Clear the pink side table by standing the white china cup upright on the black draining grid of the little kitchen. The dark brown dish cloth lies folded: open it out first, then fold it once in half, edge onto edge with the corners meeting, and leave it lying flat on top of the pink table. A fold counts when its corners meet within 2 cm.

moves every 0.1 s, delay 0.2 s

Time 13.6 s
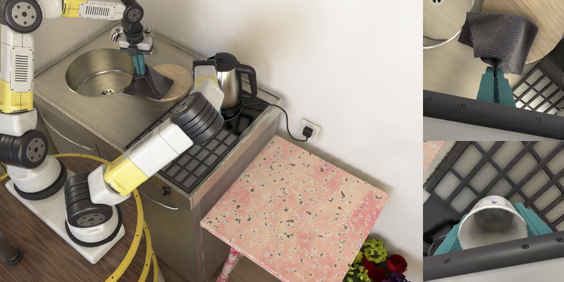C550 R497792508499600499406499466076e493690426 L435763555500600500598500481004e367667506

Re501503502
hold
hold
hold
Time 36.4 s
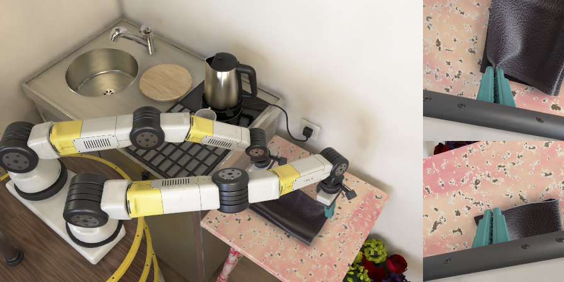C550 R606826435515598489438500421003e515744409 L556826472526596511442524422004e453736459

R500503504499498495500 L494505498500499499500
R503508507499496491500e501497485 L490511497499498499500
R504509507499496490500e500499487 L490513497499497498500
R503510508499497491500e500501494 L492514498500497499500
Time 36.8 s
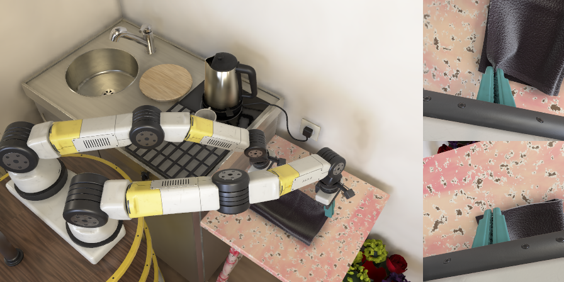C550 R606828437520597488440502420003e515743407 L554828472526596511443524421004e453735459

R502511506499498494500 L495514500500498499500
R501511504 L497513501
R500507502500499499500 L498507501
hold
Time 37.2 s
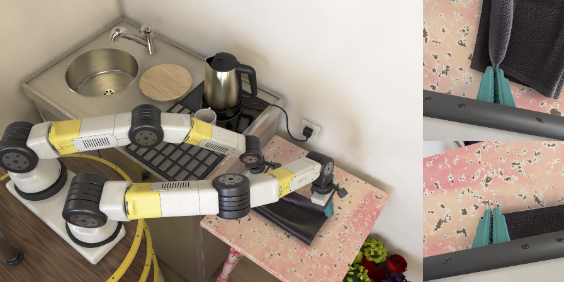C550 R608833440531594488444508418003e515742403 L552835472527596511446524419004e453733459

hold
hold
hold
hold
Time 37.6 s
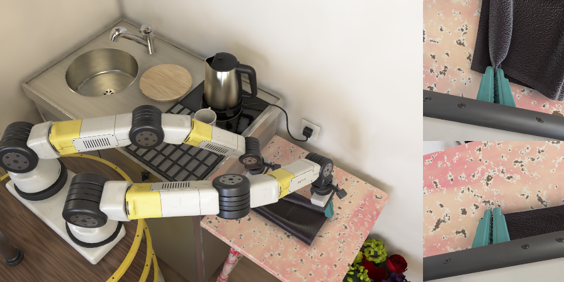C550 R608835440531594488444508417003e515744404 L552836472527596511446525419004e453734459

hold
R499498501
hold
hold
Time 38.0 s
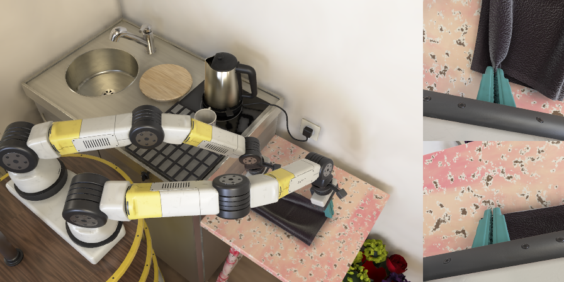C550 R609835440531594488444508417003e515744404 L552836472527596511446525419004e453734459

hold
R499499499500500499521 L500499501500499500540
L501499502500499500540
R500499501 L501499504500500500540
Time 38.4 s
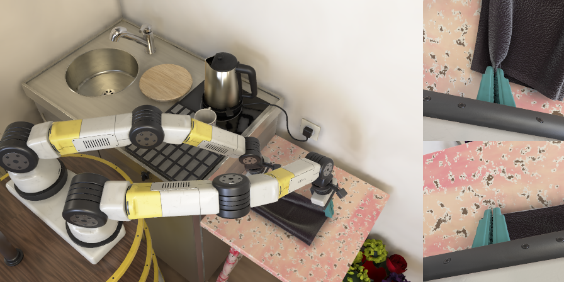C550 R609835440531594488444508417003e515744404 L552836472527596511446524419004e453734459

R501498503 L502498505500500500540
R503498506 L504498507500500500526
R505499509 L504500508
R505499511 L504500508
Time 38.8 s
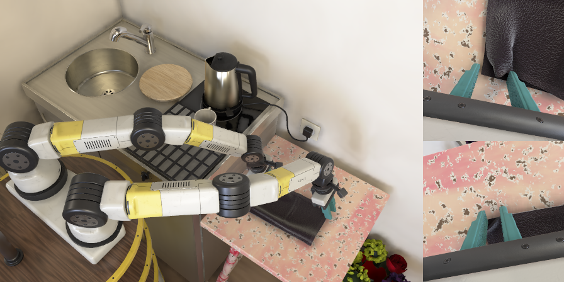C550 R610834441532594488444508417024e515744405 L554836474527596511446524419057e453738460

R505498510500501500500 L502500507
R502494507 L500495504
R499488503 L498489501
R497477498 L496478498
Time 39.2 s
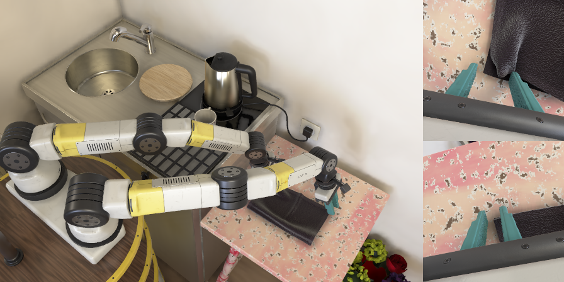C550 R613834446531594488444508418024e514749414 L556836477527596510446524419058e453745462

R495467494500500500540 L494468494500500499533
R492458489500500500540 L492457490
R489453486500500500540e499466473 L489452486
R487452483500500500540e497467472 L487452483e491460495
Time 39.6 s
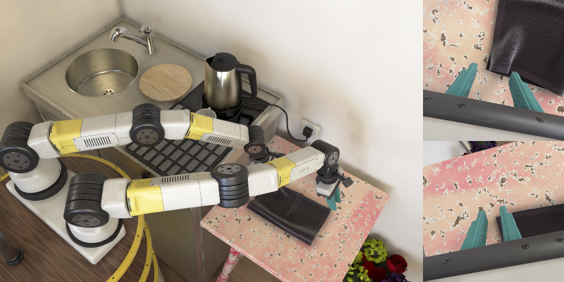C550 R612823444531594487443508418024e515742412 L555825476527596511447524419058e453735461

R486455482500500500537e494469475 L486455482e490464495
R487463485 L487463484
R489473487 L489473487
R494485492 L493486493
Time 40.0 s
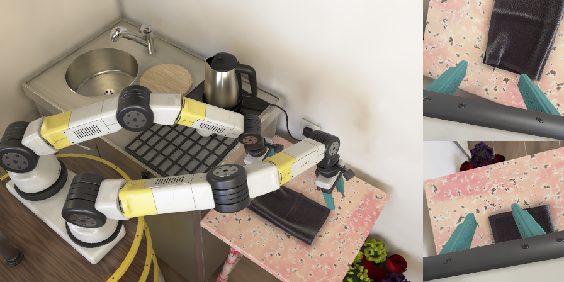C550 R607803437532594487444508418064e513725399 L550805468528595511447525419091e448714459

hold
hold
R498499500 L499499500
hold
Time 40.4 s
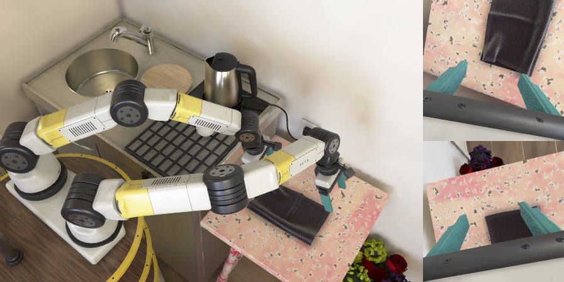C550 R605798435532594487444508418090e511719394 L548800466527596511446524419091e445707457

hold
hold
hold
hold
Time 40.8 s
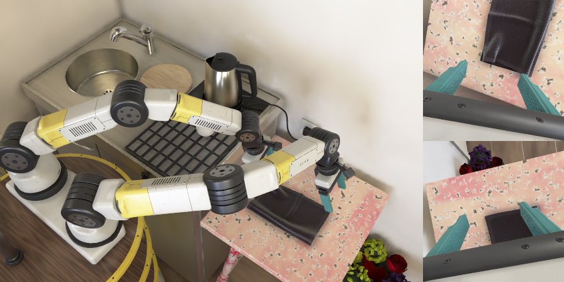C550 R605798435532594487444508418090e511719394 L548800466527596511446524419091e445707457

hold
L499498500
hold
hold
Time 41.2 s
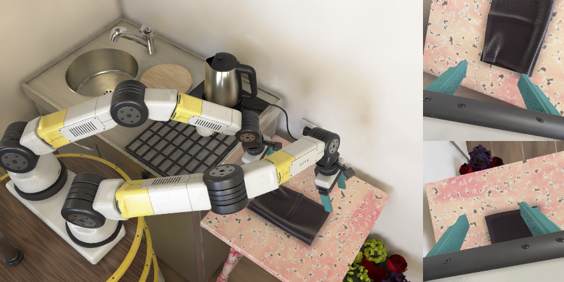C550 R605798435532594487444508418090e511719394 L548800466527596511446524419091e445707457

hold
hold
hold
hold
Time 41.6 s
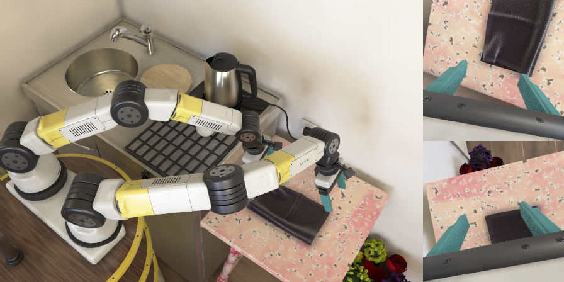C550 R605798435532594487444508418090e511719394 L548800466527596511446524419091e445707457

hold
hold
hold
hold
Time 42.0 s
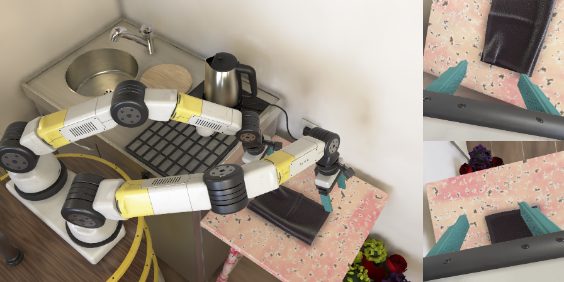C550 R605798435532594487444508418090e511719394 L548800466527596511446524419091e445707457

hold
hold
hold
hold
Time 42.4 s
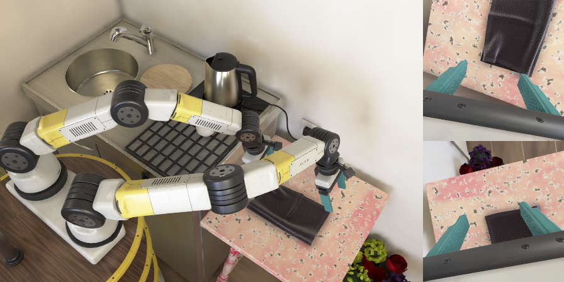C550 R605798435532594487444508418090e511719394 L548800466527596511446524419091e445707457

hold
hold
hold
hold
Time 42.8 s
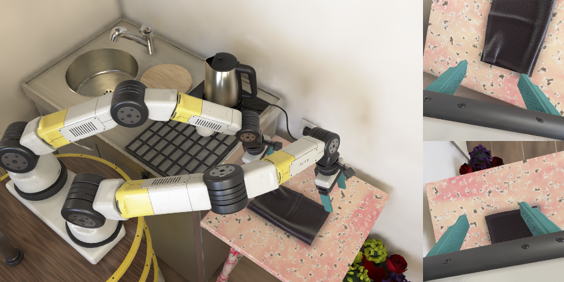C550 R605798435532594487444508418090e511719394 L548800466527596511446524419091e445707457

done
